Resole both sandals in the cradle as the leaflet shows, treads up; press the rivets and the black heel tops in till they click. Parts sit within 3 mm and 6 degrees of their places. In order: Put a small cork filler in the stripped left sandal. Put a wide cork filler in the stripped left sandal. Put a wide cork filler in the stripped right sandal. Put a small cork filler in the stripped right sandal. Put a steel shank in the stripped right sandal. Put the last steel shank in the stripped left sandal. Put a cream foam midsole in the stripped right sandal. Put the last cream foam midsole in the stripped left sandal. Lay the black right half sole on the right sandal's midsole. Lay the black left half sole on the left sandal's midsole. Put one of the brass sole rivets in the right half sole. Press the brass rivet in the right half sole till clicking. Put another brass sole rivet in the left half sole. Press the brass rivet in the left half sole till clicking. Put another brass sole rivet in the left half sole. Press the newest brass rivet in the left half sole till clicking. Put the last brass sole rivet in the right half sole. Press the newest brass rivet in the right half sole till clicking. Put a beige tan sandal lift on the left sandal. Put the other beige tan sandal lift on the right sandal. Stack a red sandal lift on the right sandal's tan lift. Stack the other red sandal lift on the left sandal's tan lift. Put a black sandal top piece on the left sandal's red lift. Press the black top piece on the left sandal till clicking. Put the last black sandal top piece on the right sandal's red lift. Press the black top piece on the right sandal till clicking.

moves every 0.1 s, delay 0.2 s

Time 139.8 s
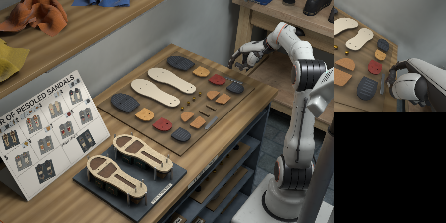C541 R597809670500600499439501579000t546610634i541656672m507557590r486554583l468553578e616719548

R508509495
R502505498
R500501499
hold
hold
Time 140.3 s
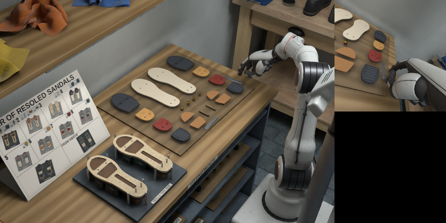C541 R605815665500600499447501585000t546610634i541656672m507557590r486554583l468553578e617718544

R500508500
R501516500
R501516499
R500511499
R496505497
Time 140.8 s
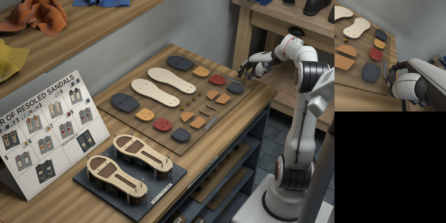C541 R605819665501600498446502584000t546610634i541656672m507557590r486554583l468553578e617718545

R493501495
R492499494
R493499494
hold
R499500499
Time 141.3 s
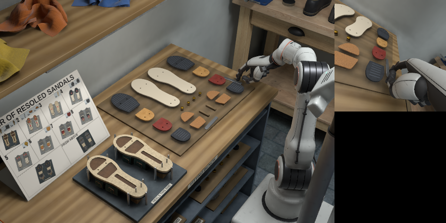C541 R603822663501600499446502584000t546610634i541656672m507557590r486554583l468553578e617718545

hold
hold
R501497500
R502493501
R502482500
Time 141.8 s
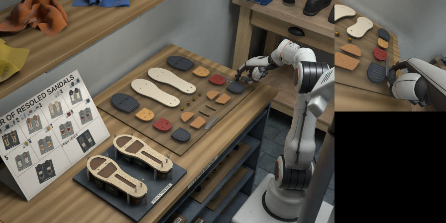C541 R602822663501600499446502584000t546610634i541656672m507557590r486554583l468553578e616718544

R500472499
R500471499
R500478500
R500488500500500500500
R500495499
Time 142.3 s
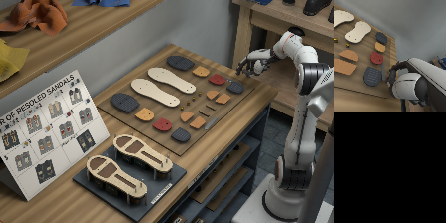C541 R602812663501600499446501584000t546610634i541656672m507557590r486554583l468553578e616717541

hold
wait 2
Rt500491511i497499501m500500501
Rt496462533i491497502m501501505r500500502l501500500
Rt486410545i487495503m501501508r500500503l501501502
Rt481396531i485494503m501503512r500502507l502500502
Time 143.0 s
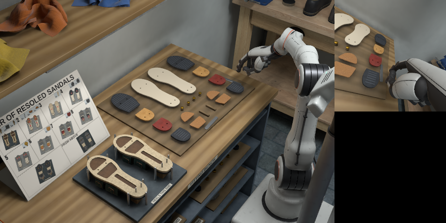C541 R603809663501600499446501584000t546609636i540656672m507557591r486554583l468553578e616717540

Rt480414509m501504510r500501505l501502506
Rt486453495i494497501
Rt493481495r500501502
Rr500501502
R499498500t500504501i500497501r500502504
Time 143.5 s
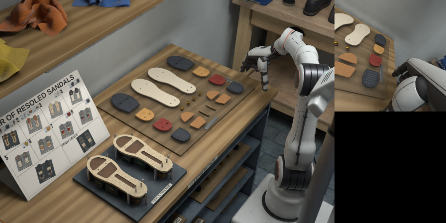C541 R603809663501600499446501584093t524491677i522649676m509561605r486555590l470555583e616717540

R496493499t500511501i500492502r500502503
R491489497500499500500t500516501i500489502
R483492494500496500500i500490501
R476499492500493500500t500511500i500489500
R473503491500492500500t500512500i500489500
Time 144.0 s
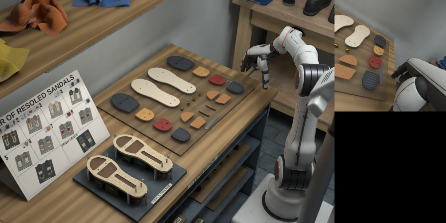C541 R601806663501600499446501584084t521496677i521641678m509562605r486557594l470555584e616717539

R473504491500492500500t500514500i500489500
R474504492500492500500t500512500i500489500
R473503492500492501500t501509498i500489500
R474503492500492501500t500509493i500489498
R474504492500492500500t500510486i500489491
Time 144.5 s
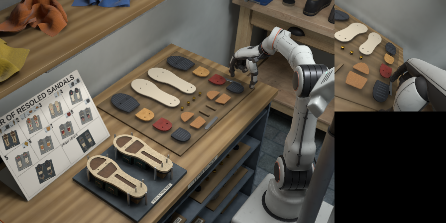C541 R587807659502600499434502575056t521515677i522623678m509562605r486557594l470555584e614717538

R473504492500492501500t500508486i501488483
R474504492500492501500t500503492i502489481
R475504491500492501500t502505491i502490488
R474504491500492501500t502507493i501497495
R474505492500492501500t501505494i500497499
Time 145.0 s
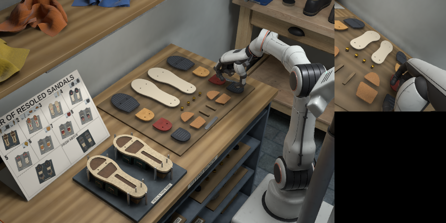C541 R572810655502600499423502564032t522529661i523603662m509562605r486557594l470555584e612717540

R475506492500492500500
R476509492500492500500
R479512494500493501500t500501500
R488513496
R496512498
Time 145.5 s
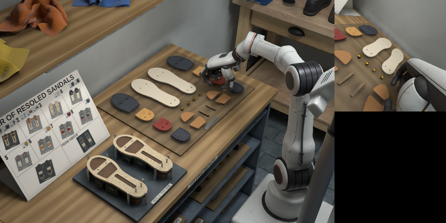C541 R558814650502600500414502552023t523535654i524597657m509562605r486557594l470555584e610718543

R499506499500500501500t500501500
R500501499
hold
hold
R501505500
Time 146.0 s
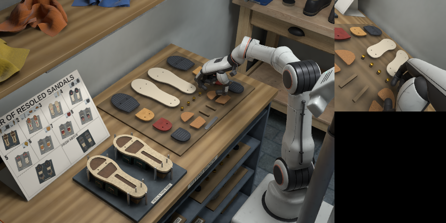C541 R554818650501600499413501548022t523536654i524597657m509562605r486557594l470555584e609718545

R501510500
R501510499
R500507499
hold
R500501500
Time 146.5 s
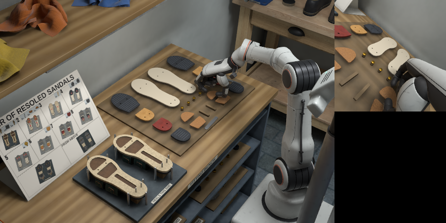C541 R554822650501600499413501549022t523536654i524597657m509562605r486557594l470555584e609719546

hold
hold
hold
Rt501503500i501497500
Rt501505500i501495500
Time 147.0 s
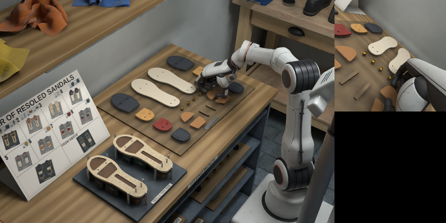C541 R554823650501600499413501549022t523536654i524597657m509562605r486557594l470555584e609719547

hold
Rt500500499i500498499
Rt500503499i500496498m500500498r500500497l500500498
Rt501506498i501493497m500499495r500500496l501501496
R500498499t501508498i501493497r500500496
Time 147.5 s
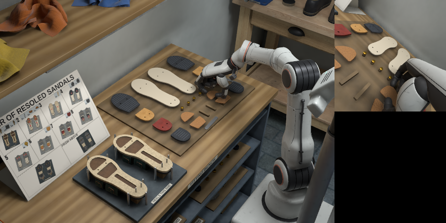C541 R554823650501600500413501549020t524537655i524595657m509562605r486557594l470555584e609719547

R499490497t501509497i502492497m500500495r500500496l501501496
R495481494i501492497m500500495r500500496l501501497
R482481483r500500496l501501497
R469486471m500500496r500501496l500501497
R463491464m500500496r500501496l500501497
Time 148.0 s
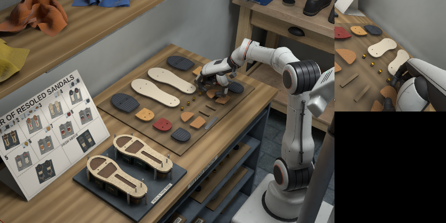C541 R553819649501600499413501549020t524537655i524595657m509561598r486557588l470557579e609718545

R463492463500499500500
R463492463m500501496r499501496l500501497
R461492463
R462493464
R462493463499499501500t500509497m500502498r500502498l500501499
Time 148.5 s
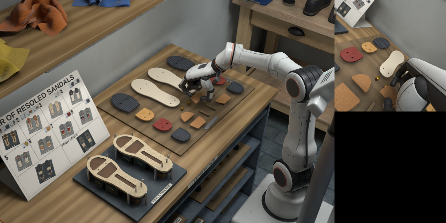C541 R534814631502600500412502548020t524537655i524595657m509561592r486558583l470558574e609716533

R463492463
R463492464
R463493464
R462493463
R462493464
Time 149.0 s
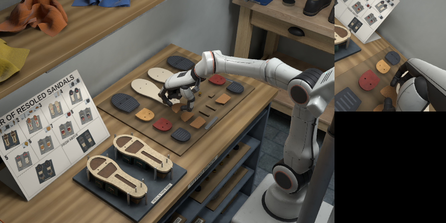C541 R513810611502600500412502547021t524537655i524595657m509564589r486560580l469560572e610716528

R462492464
R463493464499499501500
R462493463
R462494463
R463495464
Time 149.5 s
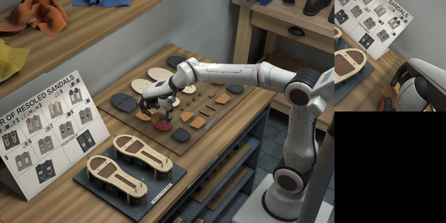C541 R491806591502600500412501547021t524537655i524595657m509564589r486560580l469560572e606716528

R463497464500499500500
R464499464
R467501467
R473503473
R484506484
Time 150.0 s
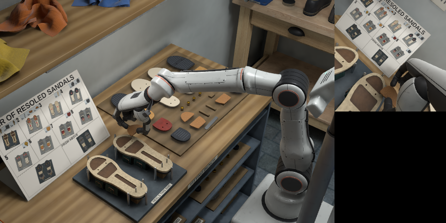C541 R470804571503600500411502546021t524537655i524595657m509564589r486560580l469560572e596718529

R494509494
R499506499
hold
hold
hold
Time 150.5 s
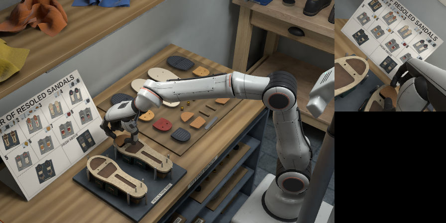C541 R461808563502600500411502546021t524537655i524595657m509564589r486560580l469560572e589719529

hold
hold
R503499501
hold
R502498501
hold
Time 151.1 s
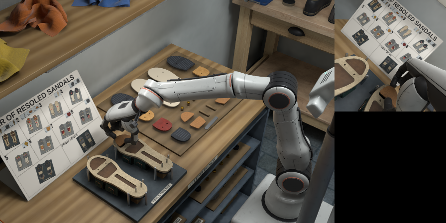C541 R462808563502600500411502546021t524537655i524595657m509564589r486560580l469560572e589719529

hold
R502503500499500501500
R503506501
R502504501
R501500500
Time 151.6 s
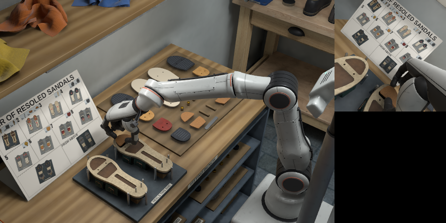C541 R462808564501600499411501546021t524537655i524595657m509564589r486560580l469560572e590719529

R501499500500499501500
hold
hold
Rt500507498i501494498r500501500
Rt500502499i500498499
